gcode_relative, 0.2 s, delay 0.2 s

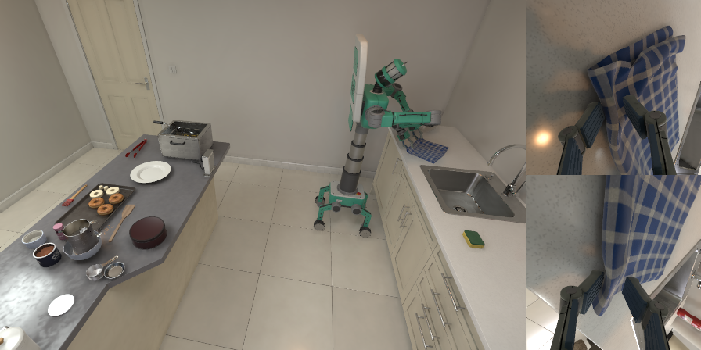R 386 -76 36, 57 -35 -74, 63 -40 67, 25. L 509 124 34, 53 -41 -74, 59 -45 67, 25. Base. Camera -424 -2171 1107, -15 80 -58, 98 19 1

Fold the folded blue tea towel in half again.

T1 G91 G1 X-7.0 Y0.7 Z19.2 A1.5 B2.0 C-2.4 S25.4
T2 G91 G1 X-6.4 Y8.1 Z19.0 A1.7 B1.5 C-2.1 S25.4
